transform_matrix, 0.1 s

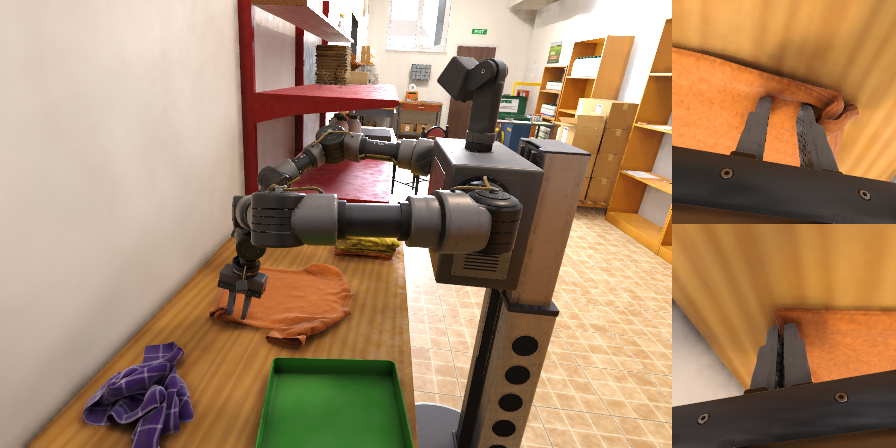R 699 -146 821, 34 20 -92, -94 3 -34, 4. L 609 127 818, 20 0 -98, 98 0 20, 26. Base. Camera 270 978 1414, 10 -93 -36, -99 -12 4
right matrix: 0.037 -0.940 0.340 0.699 -0.979 0.034 0.202 -0.146 -0.201 -0.340 -0.919 0.821; gripper: 0.004
left matrix: -0.003 0.980 0.198 0.609 1.000 0.003 -0.003 0.127 -0.003 0.198 -0.980 0.818; gripper: 0.026
base: 0.000 0.000 0.000

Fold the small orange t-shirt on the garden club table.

right matrix: 0.037 -0.940 0.340 0.700 -0.979 0.034 0.201 -0.146 -0.201 -0.340 -0.919 0.820; gripper: 0.000
left matrix: -0.003 0.987 0.159 0.616 1.000 0.003 -0.002 0.128 -0.003 0.159 -0.987 0.815; gripper: 0.035
base: 0.000 0.000 -0.001
